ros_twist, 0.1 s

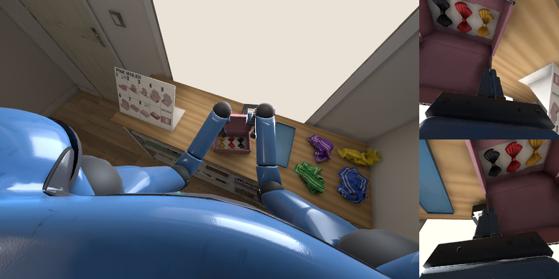R 607 -99 168, 37 4 -93, -12 99 -1, 2. L 569 86 169, 35 11 -93, -27 96 1, 2. Camera 92 15 874, 45 11 -88, 24 -97 0

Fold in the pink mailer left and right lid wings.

right_twist: {linear: {x: -0.014, y: -0.003, z: -0.005}, angular: {x: 0.02, y: -0.08, z: 0.02}}
right_gripper: {position: 0.000}
left_twist: {linear: {x: -0.009, y: -0.004, z: -0.001}, angular: {x: 0.01, y: -0.05, z: -0.02}}
left_gripper: {position: 0.000}
